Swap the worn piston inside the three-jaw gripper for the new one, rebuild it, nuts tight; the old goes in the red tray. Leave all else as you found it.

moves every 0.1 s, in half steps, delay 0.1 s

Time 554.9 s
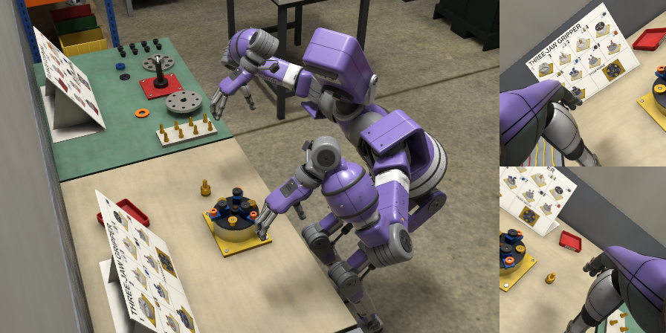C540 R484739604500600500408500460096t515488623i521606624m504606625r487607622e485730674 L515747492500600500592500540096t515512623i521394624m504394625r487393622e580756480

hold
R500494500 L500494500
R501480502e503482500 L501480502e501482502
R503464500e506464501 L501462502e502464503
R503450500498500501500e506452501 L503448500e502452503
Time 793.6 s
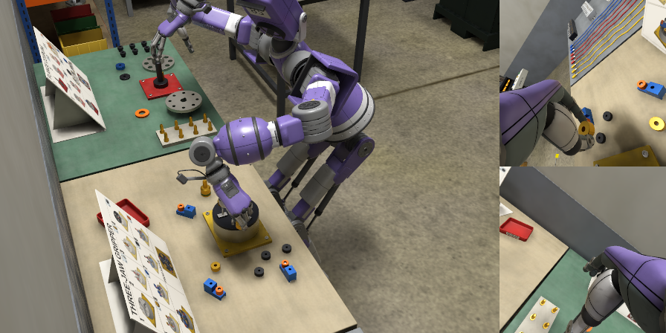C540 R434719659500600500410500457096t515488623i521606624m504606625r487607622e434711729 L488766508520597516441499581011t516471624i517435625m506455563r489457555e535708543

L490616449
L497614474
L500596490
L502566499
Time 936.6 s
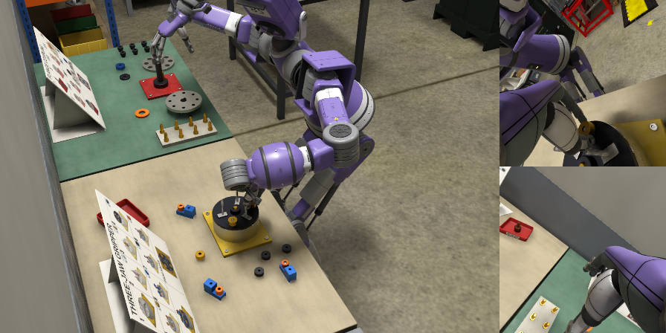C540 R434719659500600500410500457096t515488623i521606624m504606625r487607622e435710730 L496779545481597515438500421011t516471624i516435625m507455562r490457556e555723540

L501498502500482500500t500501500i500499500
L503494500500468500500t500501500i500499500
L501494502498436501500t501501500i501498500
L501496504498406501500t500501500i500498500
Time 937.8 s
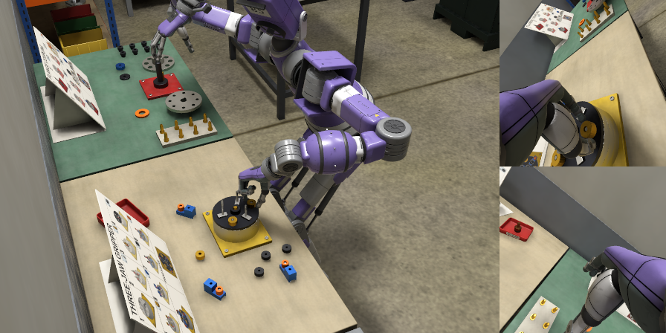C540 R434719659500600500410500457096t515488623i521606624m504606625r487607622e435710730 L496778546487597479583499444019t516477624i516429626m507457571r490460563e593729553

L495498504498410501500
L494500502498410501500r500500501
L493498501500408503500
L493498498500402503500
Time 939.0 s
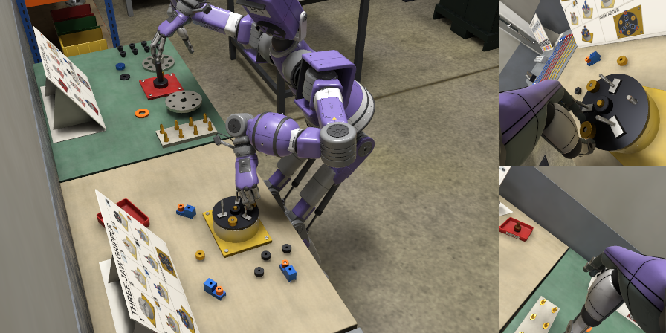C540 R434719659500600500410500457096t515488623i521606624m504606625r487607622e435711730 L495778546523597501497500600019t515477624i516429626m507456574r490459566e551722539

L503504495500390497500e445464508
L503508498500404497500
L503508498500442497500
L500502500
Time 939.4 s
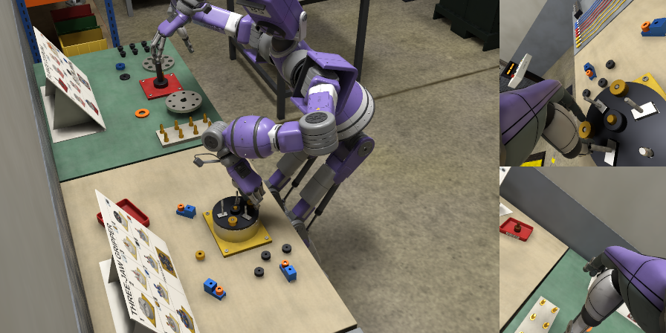C540 R434719659500600500410500457096t515488623i521606624m504606625r487607622e435711730 L495779545518597517431500573019t515477624i516429626m507456574r490459566e540715541

hold
Lt501501501
L500500500500500500500
Lt501499501i499502500
L500500500500502500500t501494500i500506500
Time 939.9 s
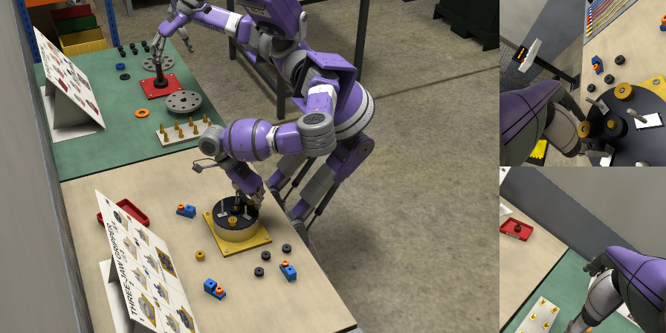C540 R434719659500600500410500457096t515488623i521606624m504606625r487607622e435711730 L495779545516597518425500567019t514477625i516429626m507456574r490459566e539715541

L498500501500504500500t501493500i500506500e498492501
L498500501500506500500t500493500i500506500
L498500501500508500500t500497499i500503499
L500500500500512500500t500490497i501512497m500500498r500500499
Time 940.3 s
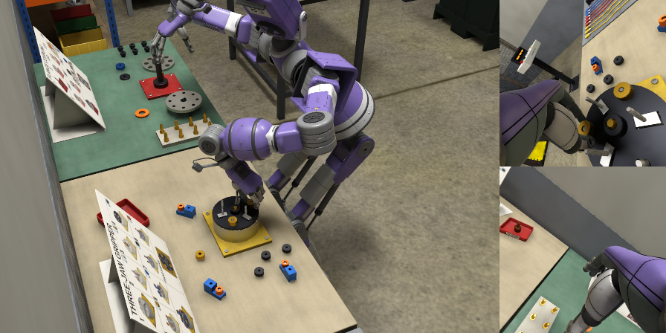C540 R434719659500600500410500457096t515488623i521606624m504606625r487607622e435710730 L495779546517597518427500568013t515472625i515433626m507456574r490459566e539714541

L500500500500518500500t501483494i503519494m500500497r500500497
L498500501500550500500t502478493i504523492m500500497
L498500501500588500500m500500497r500500497
L498498504500610500500t501478493m500500497r500500497e549500497
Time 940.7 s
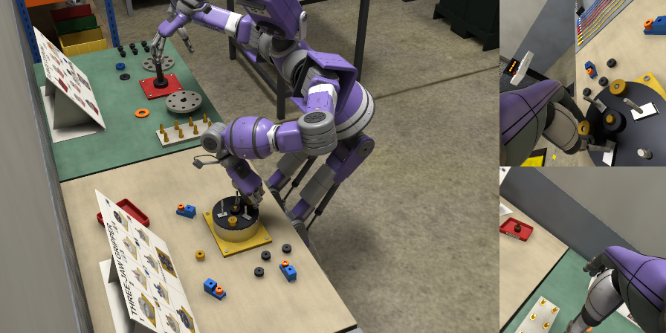C540 R434719659500600500410500457096t515488623i521606624m504606625r487607622e435710730 L495779546520597515440500580011t516471624i515435626m507456572r490459564e540714541

L498498504500614500500m500500497
L499500506501616502500t501477492m500500497r500500497
L501500507501614502500
L502500506501618502500m500500497r500499497
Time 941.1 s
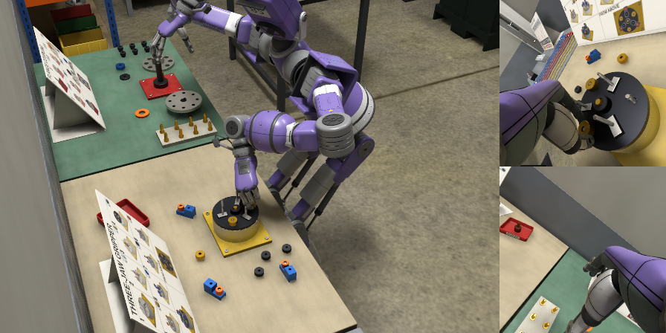C540 R434719659500600500410500457096t515488623i521606624m504606625r487607622e435711730 L495779546525597497515499599011t515471625i515435625m507456568r490459560e554717540

L504500505500614500500
L505500503498614501500m500500497r500499498
L504500502500612500500e617550555
L504500502501608502500t503478492m500499498r500499499e591516551
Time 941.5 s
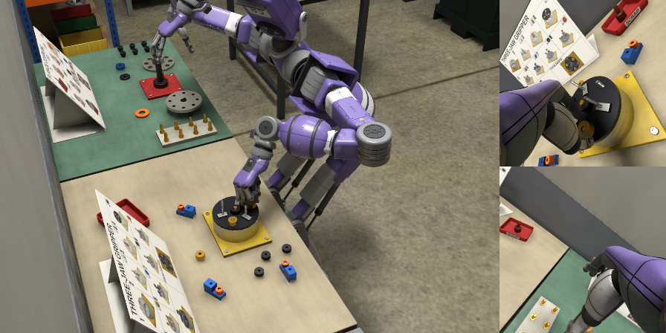C540 R434719659500600500410500457096t515488623i521606624m504606625r487607622e435711730 L495779546514597480583500556010t514471624i515435625m507456565r490458557e581729546

L506500501501596502500e558488536
L506500501500590500500
L504500499500590500500
L504500499500590500500
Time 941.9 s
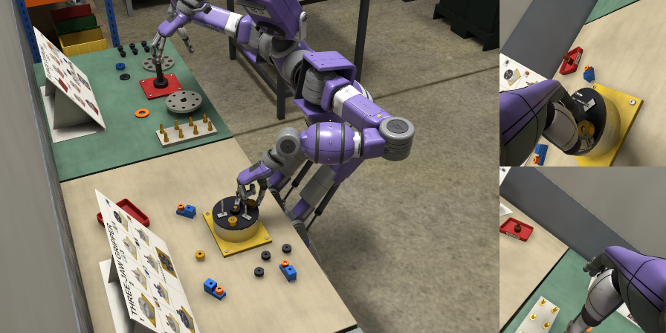C540 R434719659500600500410500457096t515488623i521606624m504606625r487607622e435711730 L496779546498597475599499489011t515470624i515435626m507455563r490457556e595730554

L503500498501592502500
L503500498502600499500
L503500498500604500500
L503500498500610500500
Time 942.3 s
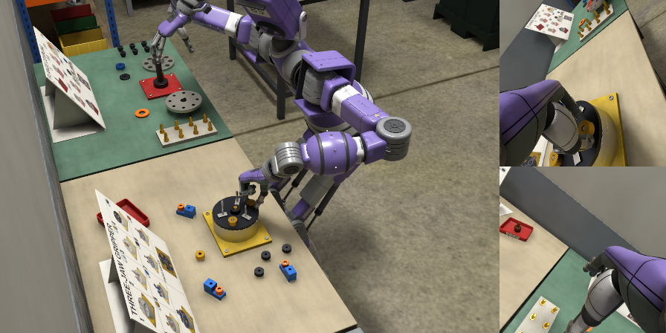C540 R434719659500600500410500457096t515488623i521606624m504606625r487607622e435711730 L496779546483597482572500430011t516470624i515435626m507455563r490457556e590728551

L502500496500616500500
L500500497499618498500
L500500497499616498500e392482466
L499500496499618498500
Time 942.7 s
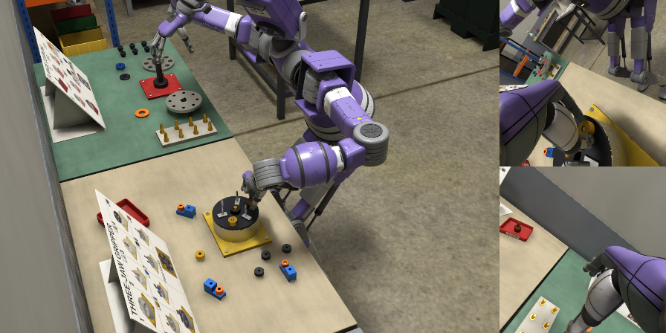C540 R434719659500600500410500457096t515488623i521606624m504606625r487607622e435711730 L496779546475597500500500400011t515470624i515435625m507455563r490457556e573726543

L499500496499598498500e411480484
L499500498499556498500
hold
L503500500
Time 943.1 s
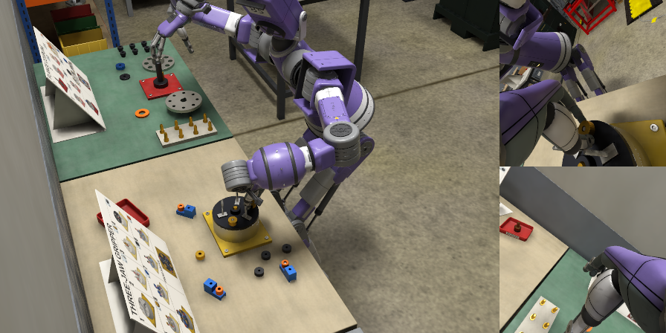C540 R433719659500600500410500457096t515488623i521606624m504606625r487607622e435710730 L496779546480597516439501421011t516471624i515435625m507455563r490457556e556723540

hold
Lt500487496i502514496
L503498500500496500500t500498500i500502500
L502498499500490500500t500501500i500499500
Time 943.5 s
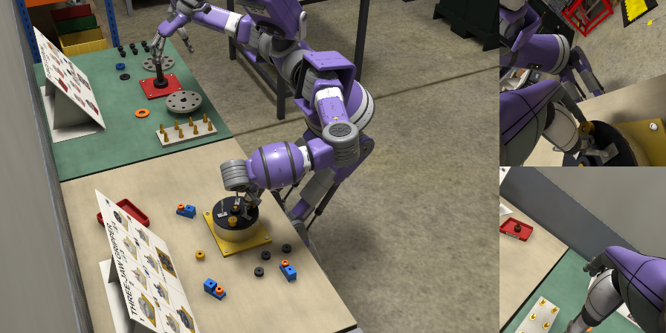C540 R434719659500600500410500457096t515488623i521606624m504606625r487607622e435710730 L496779546481597515439500421012t516472624i515435625m507455563r490457556e555723540

L500496500500478500500t500501500i500498500
L501494502500458500500t500501500i500498500
L502494503498424501500t500502500i500498500
L504496505498398501500t500505500i500496500m500501503r500501503
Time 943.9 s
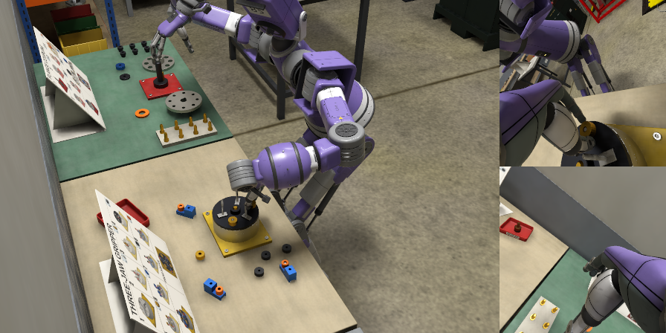C540 R434719659500600500410500457096t515488623i521606624m504606625r487607622e435710730 L496778546478597511458500409015t515474625i515433626m507455563r490457556e559723540

L502498506500386500500t500504500m500501506r500501505
L499498506501386502500t500502500r500501505
Re499500498 L498500504501386502500m499500506r500501505e596526542
L498498504501386502500m499500505r500501505
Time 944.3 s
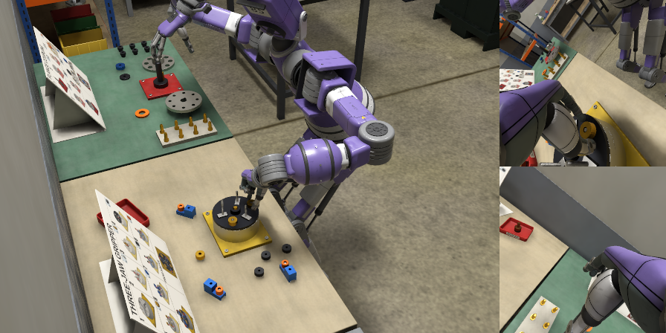C540 R434719659500600500410500457096t515488623i521606624m504606625r487607622e435710730 L496778546478597491535499406020t515477625i515429626m507456569r490459561e579726545

L497498505501392502500m500500502
L497498505500398503500m500500502e550508535
L495500504498404501500m500500502
L495500504498408501500e514504512
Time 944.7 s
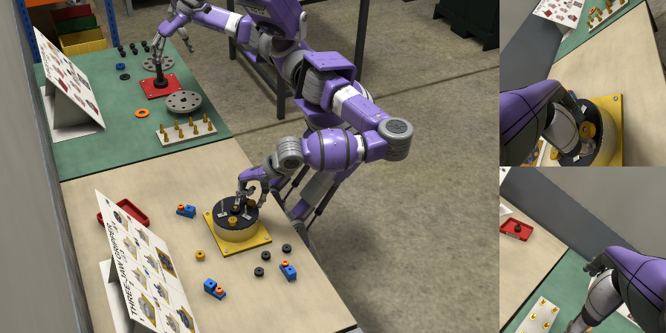C540 R434719659500600500410500457096t515488623i521606624m504606625r487607622e435711730 L496778546490597478589499455020t515477625i515428626m506456573r490459566e593730553

L496500501498408501500
L494498499500408503500
L494500499500404503500
L493500498500396500500
